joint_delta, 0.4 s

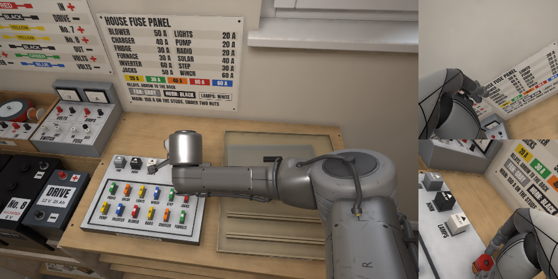R joints 65 36 -92 89 31 -43 73, 702 -55 63, 0 0 -100, 92 39 0, 12, tips 15 31 135, 16 73 135, 7 47 80, -11 43 71. L joints 98 41 -49 94 69 -105 66, 688 70 619, 0 0 -100, -100 0 0, 104, tips 9 10 133, 25 -112 135, 7 -113 135, -11 -113 131. Torso joints 837. Base. Camera 257 -187 711, 65 4 -76, 2 -100 -3

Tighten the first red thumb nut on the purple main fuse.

R462395579458466150829488t501514496i502484496m500500495r500500495 L501500500499500500499500 T499 B500500500
